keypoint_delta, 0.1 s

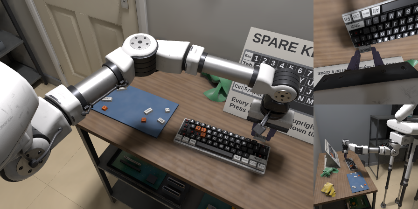R 288 684 463, 2 100 6, -90 -1 44, 34. Base. Camera 1571, -4 75 66, 100 5 0

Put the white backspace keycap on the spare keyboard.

R516513490497500503504500498 B500500500
